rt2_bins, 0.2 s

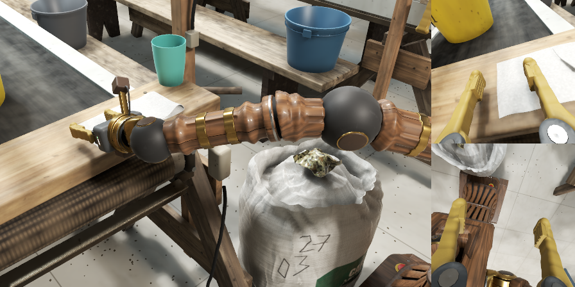R 376 -145 957, 0 0 -100, 0 -100 0, 100. L 643 677 880, 95 1 -31, 1 -100 0, 59. Camera -31 983 1344, 59 -55 -59, -68 -74 1

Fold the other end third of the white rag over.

0 128 128 128 128 128 128 0 129 128 123 128 127 128 164
